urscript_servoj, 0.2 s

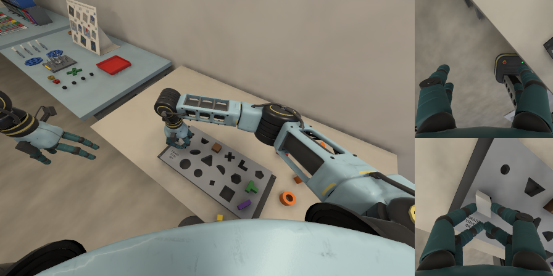R joints 70 2 -81 78 -111 93 -4, 441 67 57, -1 0 -100, -20 -98 0, 19, tips 19 -17 130, 19 18 131, -19 6 127, -19 -6 127. L joints 87 91 -83 118 -88 94 -63, 378 399 164, 0 0 -100, 0 -100 0, 112, tips 19 66 131, 19 -66 131, -19 -66 131, -19 66 131. Torso joints 729. Base. Camera 123 -6 561, 55 -7 -83, -13 -99 0
servoj([1.2221, 0.0427, -1.4191, 1.3687, -1.9360, 1.6247, -0.0783]) # right
rq_move(212) # right
set_thumb([0.019, -0.017, 0.130]) # right
set_index([0.019, 0.018, 0.131]) # right
set_middle([-0.019, 0.006, 0.127]) # right
set_ring([-0.019, -0.006, 0.127]) # right
servoj([1.5223, 1.5919, -1.4436, 2.0661, -1.5341, 1.6402, -1.0950]) # left
rq_move(0) # left
set_thumb([0.019, 0.066, 0.131]) # left
set_index([0.019, -0.066, 0.131]) # left
set_middle([-0.019, -0.066, 0.131]) # left
set_ring([-0.019, 0.066, 0.131]) # left
set_torso([0.729])
set_base([0.000, 0.000, 0.0000])

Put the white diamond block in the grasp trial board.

servoj([1.2235, 0.0439, -1.4238, 1.3782, -1.9418, 1.6278, -0.0690]) # right
rq_move(245) # right
set_thumb([0.019, -0.007, 0.127]) # right
set_index([0.019, 0.000, 0.124]) # right
set_middle([-0.019, 0.002, 0.125]) # right
set_ring([-0.019, -0.002, 0.125]) # right
set_base([0.000, 0.000, 0.0001])
